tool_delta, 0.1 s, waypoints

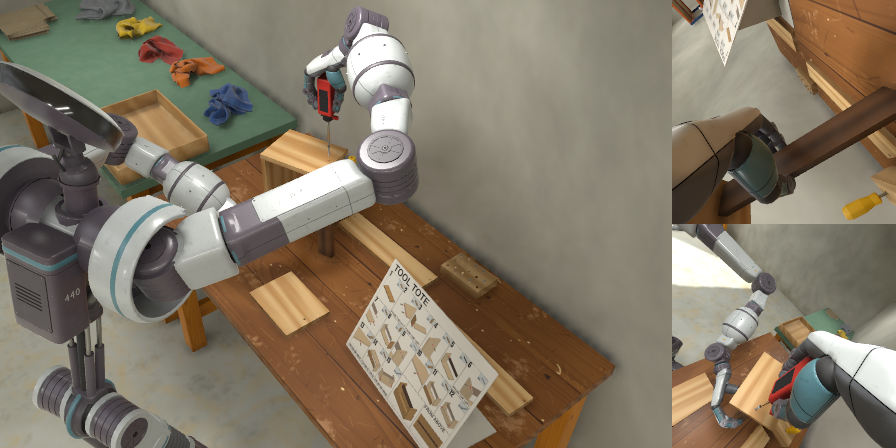R -39 933 1546, 5 100 -2, -87 5 49, 35, tips 21 30 153, 29 85 154, 5 86 154. L -60 1280 1561, 53 0 85, -85 0 53, 43, tips 21 -31 153, 30 -95 154, 5 -95 154. Base. Camera 1500, -1 66 75, 100 1 0

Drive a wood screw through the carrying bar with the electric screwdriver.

R499501502500500501485t506547481i500469488m501484495 L501500500499500500486t508454480i500533492m501517496 B500500500
